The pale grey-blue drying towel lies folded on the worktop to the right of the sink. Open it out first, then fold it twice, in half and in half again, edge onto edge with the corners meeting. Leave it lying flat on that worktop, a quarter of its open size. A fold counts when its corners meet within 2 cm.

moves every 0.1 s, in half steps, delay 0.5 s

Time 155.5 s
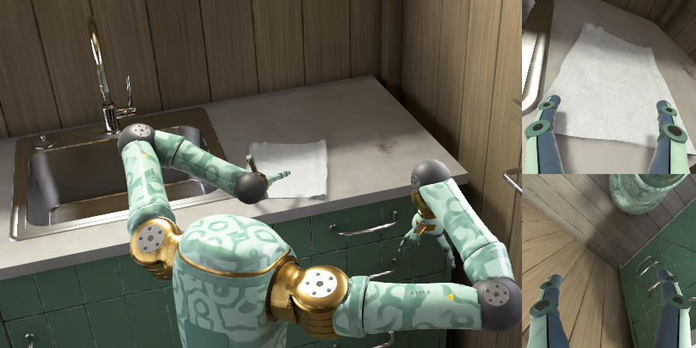C532 R564721521500600500414500551083t500450596i500549597e579701464 L489730611518544588595470495083t500550597i500451596e424686584

hold
hold
hold
hold
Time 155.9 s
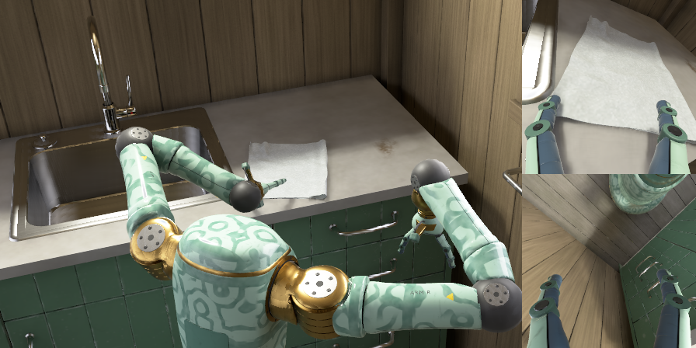C532 R564720521500600500414500551083t500450596i500549597e579701464 L487733608519544588595470495083t500550597i500451596e423688584

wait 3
L501478498t500497501i500505502
L502458504497500501500t500492503i500513504
L509462523489496505500t500498501i500504502
L519476544479490510500t500495501i500509502
L524482557471486511500t500492502i500513502e536476500
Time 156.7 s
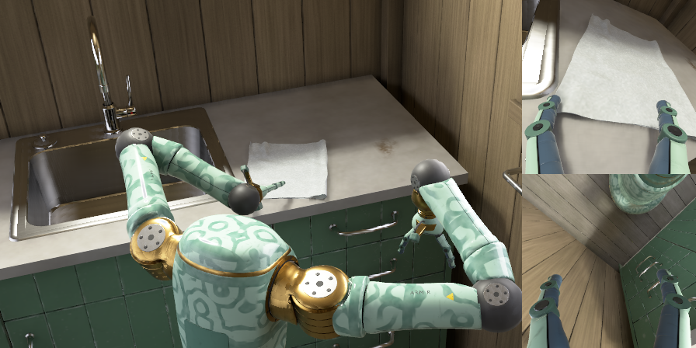C532 R564720521500600500414500551083t500450596i500549597e579701464 L486733607519544588595470495083t500550597i500451596e423688584

L526484561468486512500t500490502i500516502
L526486561469488513500t500505498i500491497
L527492560469488513500i500485496
L527502557469486513500
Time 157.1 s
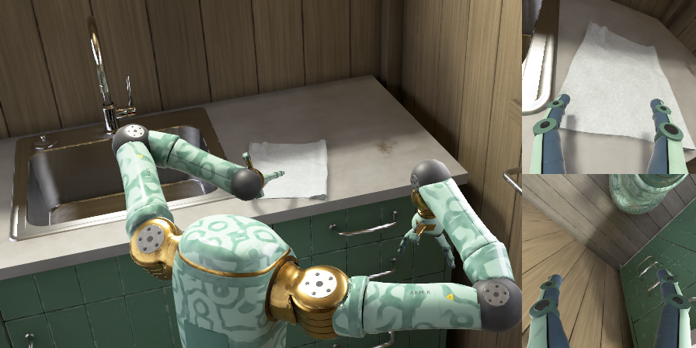C532 R564720521500600500414500551083t500450596i500549597e579701464 L488727611516549586596472498076t500545598i500458599e422685583

L525512553469486513500t500504498
L524518550469486513500t500502499
L523518545471486511500
L514512526483492508500t500500499
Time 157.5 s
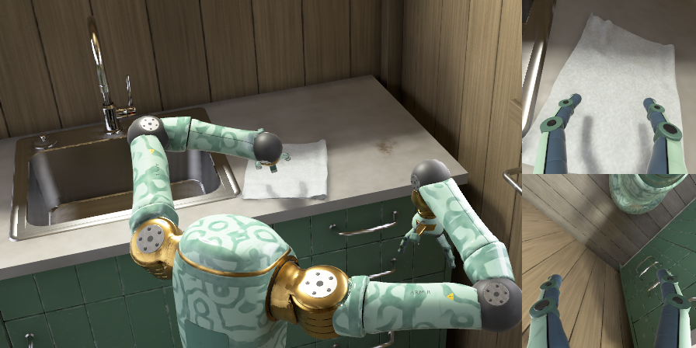C532 R564721521500600500414500551083t500450596i500549597e579701464 L494725624502568573598483513066t500541599i500465600e430681583

Lt500499500
hold
hold
L497498501
